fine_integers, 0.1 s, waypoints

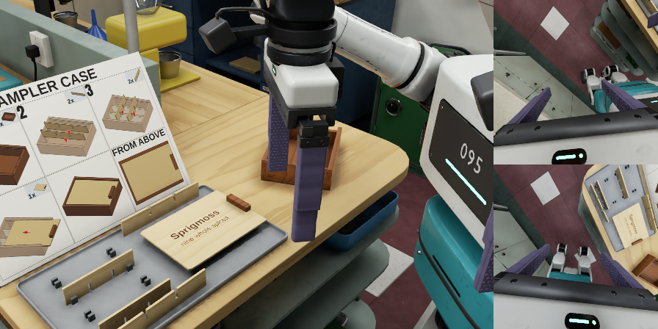R 373 9 290, 0 0 -100, 0 -100 0, 128. L 248 279 331, 0 0 -100, 0 -100 0, 128. Base. Camera 501 500 638, -13 -84 -53, -99 15 1
37325,875,28957,31398,-6,-12,12800,24753,27929,33081,31395,2,7,12800,0,0,0

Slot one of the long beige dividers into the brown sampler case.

37277,839,28983,31418,-9,14,12800,24800,27817,33097,31415,-1,0,12800,1319,21,726
